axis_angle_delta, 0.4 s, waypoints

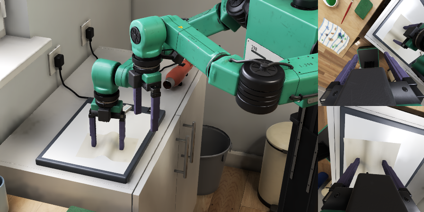R 478 -250 35, 0 0 -100, 80 -60 0, 70. L 442 -85 204, 0 0 -100, 0 -100 0, 80. Camera 969 920 896, -42 -75 -50, -88 47 3

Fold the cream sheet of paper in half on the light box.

right position: 0.1 0.2 0.0; rotation: 0.19 0.91 -0.38 0.1; gripper: 5.4
left position: 0.0 0.0 0.0; rotation: -0.71 -0.70 0.01 0.1
